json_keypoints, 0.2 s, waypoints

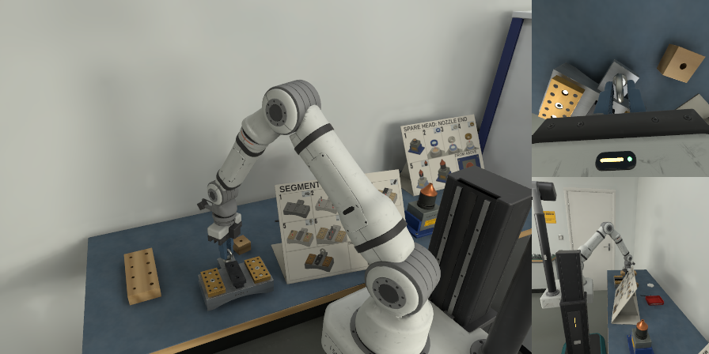R 239 -489 68, 1 0 -100, -85 -53 0, 21. Base. Camera 543 343 806, -41 -78 -47, -88 47 0
{"arm": {"points": [238.4, -488.6, 187.8, 256.3, -478.0, 67.9, 221.8, -499.4, 67.7]}, "base": [0.0, 0.0, 0.000]}

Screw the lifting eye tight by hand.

{"arm": {"points": [238.5, -488.8, 187.9, 247.8, -483.6, 67.9, 230.6, -494.2, 67.8]}, "base": [-0.1, 0.1, 0.000]}
